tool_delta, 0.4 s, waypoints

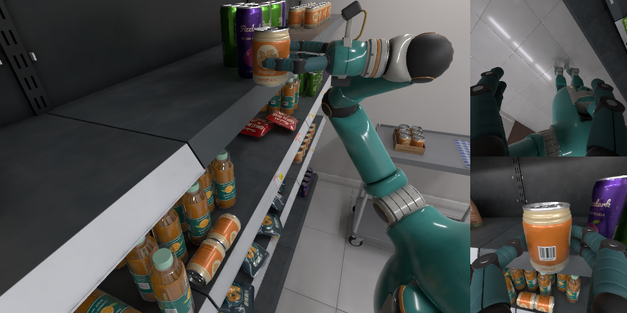R 67 104 484, -97 0 26, 26 1 97, 59, tips 0 -39 145, 12 37 147, -12 37 146. L 236 433 -46, 0 100 0, -34 0 94, 126, tips 0 75 145, 12 -74 147, -12 -74 147. Camera 578, -3 54 84, 100 5 0

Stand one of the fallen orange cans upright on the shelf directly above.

R497497598498500500486t500525494i500479496m500479496 L500500500
